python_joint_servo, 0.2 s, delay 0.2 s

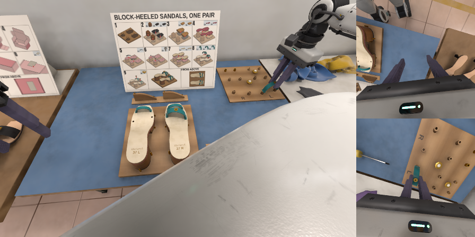R joints 76 98 -80 85 -88 87 -88, 312 -638 61, 0 0 -100, 97 -26 0, 19. L joints 110 43 -100 101 105 -91 52, 456 202 158, 0 0 -100, 7 100 0, 76. Torso joints 352. Head -31 55. Camera 132 -38 460, 49 -30 -82, -52 -85 0
right.servo_j([1.330, 1.716, -1.391, 1.484, -1.530, 1.520, -1.539])
right.gripper.move(0.019)
left.servo_j([1.927, 0.759, -1.751, 1.762, 1.838, -1.593, 0.916])
left.gripper.move(0.076)
torso.move(0.352)
head.move(-0.549, 0.958)

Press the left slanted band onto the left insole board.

right.servo_j([1.336, 1.717, -1.373, 1.484, -1.533, 1.544, -1.539])
right.gripper.move(0.000)
head.move(-0.547, 0.958)
